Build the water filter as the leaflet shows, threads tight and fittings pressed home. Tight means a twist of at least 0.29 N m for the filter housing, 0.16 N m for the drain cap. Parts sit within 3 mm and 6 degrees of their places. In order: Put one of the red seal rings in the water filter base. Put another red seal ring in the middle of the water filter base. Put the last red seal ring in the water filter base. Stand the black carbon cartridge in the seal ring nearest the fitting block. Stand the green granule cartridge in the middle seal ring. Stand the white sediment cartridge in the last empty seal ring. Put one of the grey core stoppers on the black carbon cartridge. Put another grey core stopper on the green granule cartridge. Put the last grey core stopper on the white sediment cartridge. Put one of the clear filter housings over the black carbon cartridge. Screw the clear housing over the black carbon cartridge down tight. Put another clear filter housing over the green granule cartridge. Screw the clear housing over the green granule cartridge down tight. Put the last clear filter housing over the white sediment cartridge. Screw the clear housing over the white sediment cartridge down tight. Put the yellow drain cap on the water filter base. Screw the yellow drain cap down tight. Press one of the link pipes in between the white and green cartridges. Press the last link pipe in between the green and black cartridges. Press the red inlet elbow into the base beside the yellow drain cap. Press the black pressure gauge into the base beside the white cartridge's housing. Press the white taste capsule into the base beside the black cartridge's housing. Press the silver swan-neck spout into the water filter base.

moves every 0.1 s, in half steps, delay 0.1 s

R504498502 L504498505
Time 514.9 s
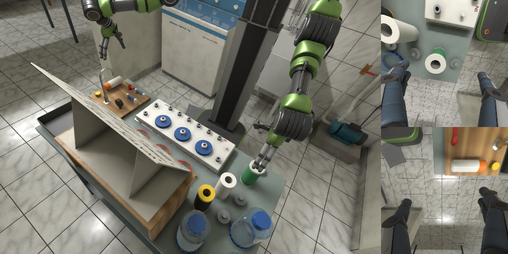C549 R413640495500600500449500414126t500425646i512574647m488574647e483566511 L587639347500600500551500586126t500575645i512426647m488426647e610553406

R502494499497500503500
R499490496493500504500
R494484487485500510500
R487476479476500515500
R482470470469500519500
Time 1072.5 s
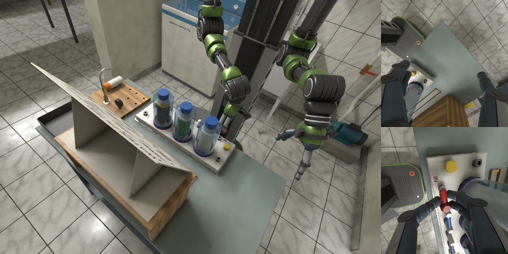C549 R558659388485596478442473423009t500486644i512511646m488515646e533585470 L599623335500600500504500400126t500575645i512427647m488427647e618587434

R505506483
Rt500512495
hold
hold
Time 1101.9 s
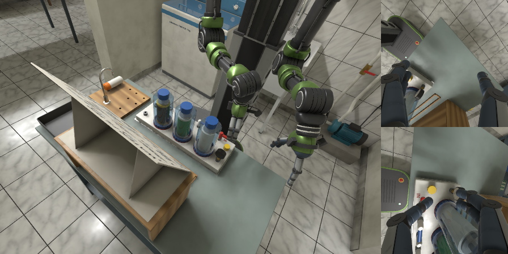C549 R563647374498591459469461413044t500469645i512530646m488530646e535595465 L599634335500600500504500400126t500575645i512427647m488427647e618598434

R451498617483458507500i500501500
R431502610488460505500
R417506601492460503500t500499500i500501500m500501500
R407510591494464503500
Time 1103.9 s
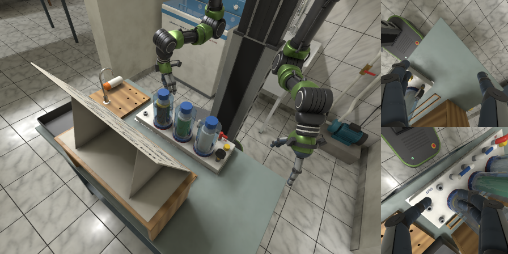C549 R491650437525590465541458419050t500466645i512533646m488533646e542596506 L599634335500600500504500400126t500575645i512427647m488427647e618598434

R386500564503488508500
R383500564503486508500
R383500564503486508500t500499500i500501500m500501500
R383500564502486510500t500499500
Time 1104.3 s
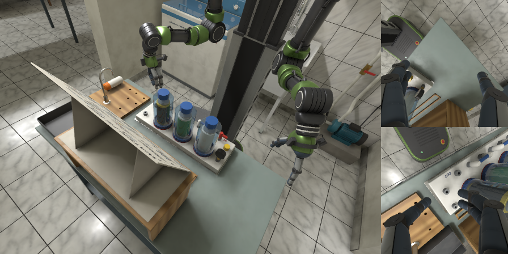C549 R473650447524592468548460422051t500465645i512534646m488533646e540597498 L599634335500600500504500400126t500575645i512427647m488427647e618598434

R383500564500486508500t500499500
R383502564502486507500t500499500
R383504561502486507500t500499500i500501500m500501500
R381506560500486506500t500499501
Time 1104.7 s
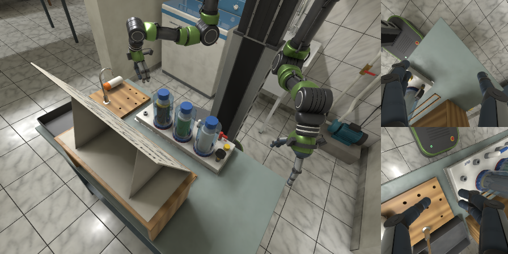C549 R455650457523592470555462426052t500464645i512534646m488534646e532598492 L599634335500600500504500400126t500575645i512427647m488427647e618598434

R381508557500486506500
R381512554499484504500
R381516551500482503500i500501500m500501500
R385522547500482503500
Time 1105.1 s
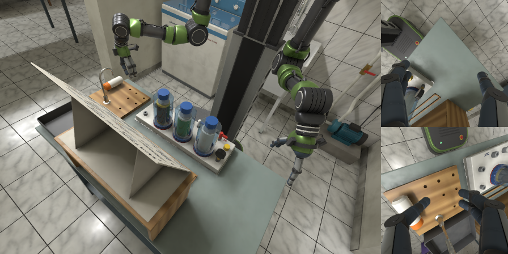C549 R437652466524593472562463431054t500463646i512535646m488535646e518598488 L599634335500600500504500400126t500575645i512427647m488427647e618598434

R392528540499482501500
R405534528500482500500
R419538518499484499500t500499500m500501501
R439542507500484497500
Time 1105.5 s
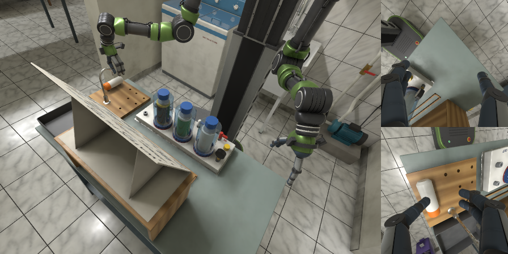C549 R419656472527593474568462437055t500463646i512535646m488535646e502595487 L599634335500600500504500400126t500575645i512427647m488427647e618598434

R456544501498486496500i500501500
R473542497498488496500
R484540494498490496500
R495534493
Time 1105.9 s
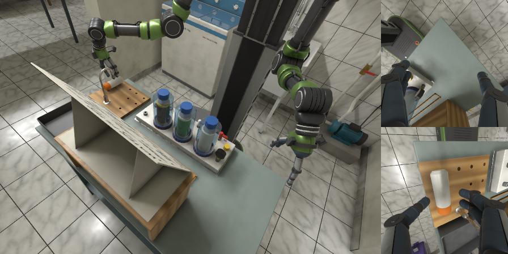C549 R411663473532592475572460444056t500463646i512536646m488536647e490591486 L599634335500600500504500400126t500575645i512427647m488427647e618598434

R504532493
R511528494
R514528494
R512524495
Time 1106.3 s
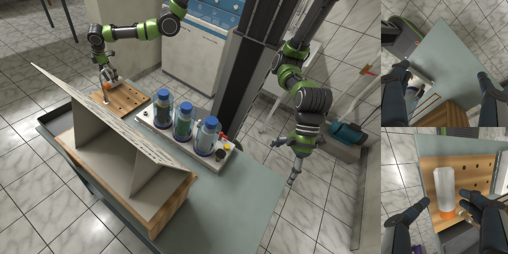C549 R410669472534591476573459446056t500463646i512536646m488536647e487589485 L599634335500600500504500400126t500575645i512427647m488427647e618598434

R510520495
R506512497
hold
hold
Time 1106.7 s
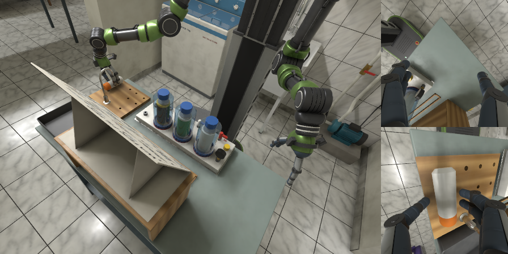C549 R411672471534591476573459446056t500463646i512536646m488536647e488589485 L599634335500600500504500400126t500575645i512427647m488427647e618598434

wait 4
R504498498
hold
hold
hold
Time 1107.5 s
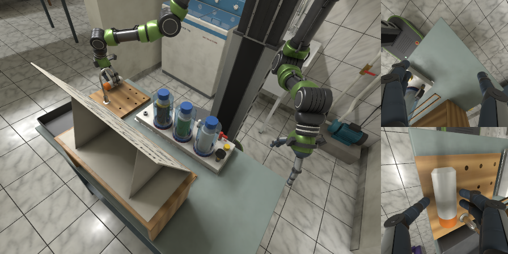C549 R412673471533591476573459446056t500463646i512536646m488536647e488589485 L599634335500600500504500400126t500575645i512427647m488427647e618598434

hold
R503496500t500502499i500499500m500498499
Rt500506499i500496500m500495499
R504494498t500501500i500499500m500499500
R506494500t500505500i500495500m500496500
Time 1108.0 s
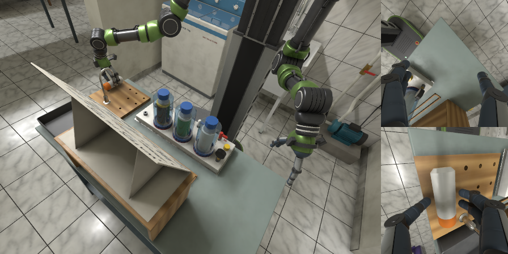C549 R412672471533591476573459446051t500466645i512534646m488534646e488590485 L599634335500600500504500400126t500575645i512427647m488427647e618598434

Rt500501500i500498500m500499500
Rt500504500i500497500m500496500
Rt500499500i500499500m500499500
Rt500503500i500496500m500496500
Rt500504500i500495500m500495500
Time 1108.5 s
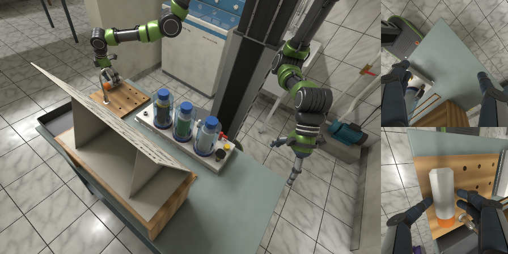C549 R412672470533591476573459446046t500468645i512531646m488531646e489590485 L599634335500600500504500400126t500575645i512427647m488427647e618598434

hold
Rt500504500i500495500m500495500
Rt500504500i500495500m500495500
Rt500499500m500500501
Rt500503499i500498499m500498499
Rt500508498i500495498m500494498
